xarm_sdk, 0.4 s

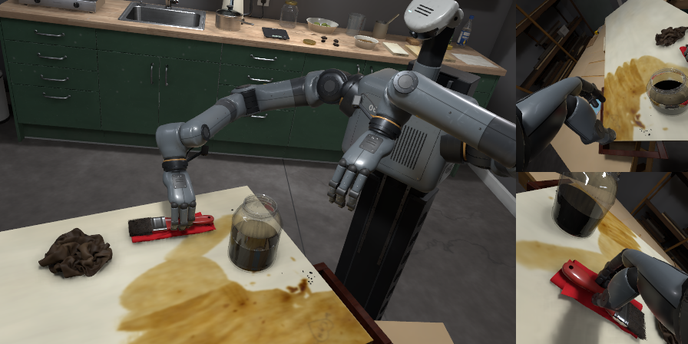R 554 -317 936, 1 0 -100, 48 88 0, 19, tips 17 24 124, 25 58 125, 6 61 125, -14 64 120. L 440 46 1188, -1 0 -100, -100 -5 1, 58, tips 17 -10 124, 27 -84 125, 6 -84 125, -16 -84 121. Camera 1177 343 1684, -69 -49 -53, -65 75 14
right.set_servo_cartesian([553.8, -317.5, 936.4, 179.8, 0.3, 151.1])
right.set_gripper_position(167)
right.move_thumb(16.7, 24.1, 123.9)
right.move_index(24.5, 58.4, 125.0)
right.move_middle(5.6, 60.5, 125.4)
right.move_ring(-14.1, 64.1, 119.8)
left.set_servo_cartesian([440.2, 46.2, 1188.1, 179.6, -0.2, -87.4])
left.set_gripper_position(512)
left.move_thumb(16.8, -9.6, 123.7)
left.move_index(26.9, -84.0, 124.7)
left.move_middle(5.6, -84.0, 124.8)
left.move_ring(-15.9, -83.9, 120.8)

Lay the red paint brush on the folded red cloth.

right.set_servo_cartesian([553.7, -317.7, 937.1, 179.8, 0.4, 151.1])
right.set_gripper_position(236)
right.move_thumb(16.5, 19.4, 123.9)
right.move_index(25.1, 64.1, 125.1)
right.move_middle(5.6, 66.6, 125.5)
right.move_ring(-14.7, 69.8, 119.8)
left.set_servo_cartesian([440.1, 46.1, 1188.1, 179.7, -0.2, -87.4])
left.set_gripper_position(511)
left.move_thumb(16.8, -9.4, 123.5)
left.move_index(26.6, -83.8, 124.4)
left.move_middle(5.6, -83.9, 124.8)
left.move_ring(-15.9, -83.2, 120.7)
